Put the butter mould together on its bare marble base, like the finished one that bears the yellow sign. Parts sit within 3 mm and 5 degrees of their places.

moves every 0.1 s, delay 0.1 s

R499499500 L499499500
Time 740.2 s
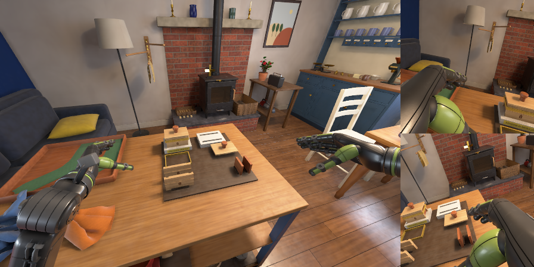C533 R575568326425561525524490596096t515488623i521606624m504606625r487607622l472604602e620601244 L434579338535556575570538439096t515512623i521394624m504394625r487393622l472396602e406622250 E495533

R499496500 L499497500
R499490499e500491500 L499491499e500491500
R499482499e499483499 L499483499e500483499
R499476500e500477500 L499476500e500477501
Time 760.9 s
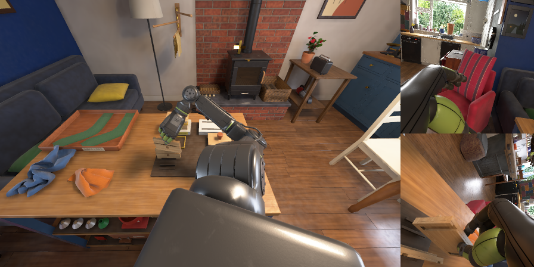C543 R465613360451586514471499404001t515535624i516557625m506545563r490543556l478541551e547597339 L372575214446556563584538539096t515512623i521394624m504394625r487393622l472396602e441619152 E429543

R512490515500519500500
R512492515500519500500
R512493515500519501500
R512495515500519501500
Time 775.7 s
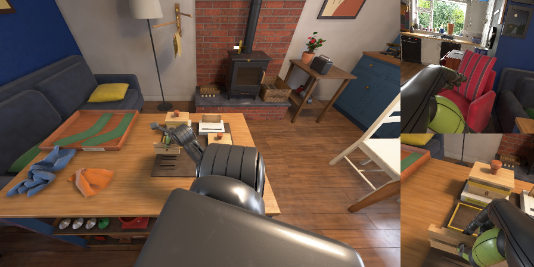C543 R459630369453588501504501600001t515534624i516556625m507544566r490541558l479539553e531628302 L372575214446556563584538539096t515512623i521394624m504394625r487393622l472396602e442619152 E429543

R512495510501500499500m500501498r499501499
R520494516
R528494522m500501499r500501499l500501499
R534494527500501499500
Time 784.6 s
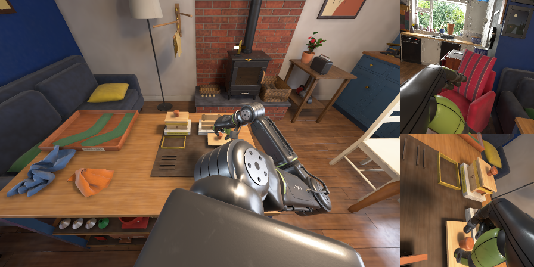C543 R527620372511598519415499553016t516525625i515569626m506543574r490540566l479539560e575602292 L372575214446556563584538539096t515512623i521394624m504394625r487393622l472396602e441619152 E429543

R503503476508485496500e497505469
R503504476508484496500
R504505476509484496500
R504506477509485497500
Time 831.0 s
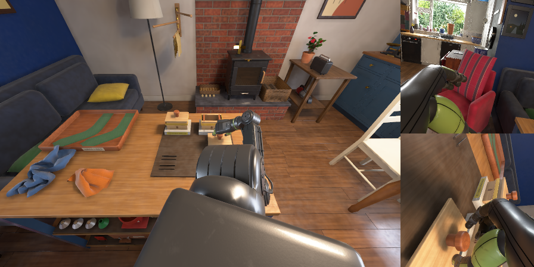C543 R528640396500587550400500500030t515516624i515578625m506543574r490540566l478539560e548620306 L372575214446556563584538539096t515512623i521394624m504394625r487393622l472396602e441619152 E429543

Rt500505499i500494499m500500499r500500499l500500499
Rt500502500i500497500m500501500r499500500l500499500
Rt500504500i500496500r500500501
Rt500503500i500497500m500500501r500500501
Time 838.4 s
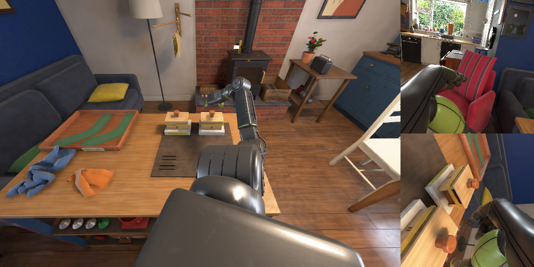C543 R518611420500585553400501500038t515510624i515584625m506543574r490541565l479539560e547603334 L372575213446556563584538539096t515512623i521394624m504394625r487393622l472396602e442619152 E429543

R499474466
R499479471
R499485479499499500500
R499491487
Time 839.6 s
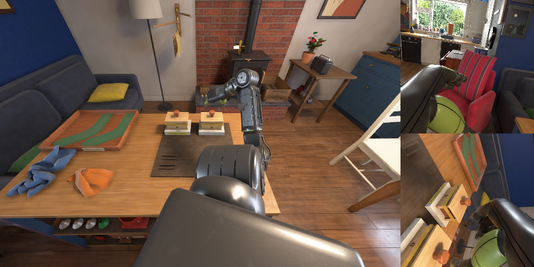C543 R517598404500585552400501499038t515510624i515584625m506543574r490540566l479539560e549605330 L372575214446556563584538539096t515512623i521394624m504394625r487393622l472396602e442619152 E429543

hold
hold
hold
hold
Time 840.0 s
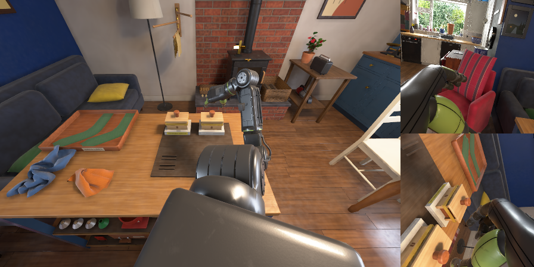C543 R517598404500585552400501499038t515510624i515584625m506543574r490540566l479539560e549605330 L372575213446556563584538539096t515512623i521394624m504394625r487393622l472396602e442619152 E429543

done
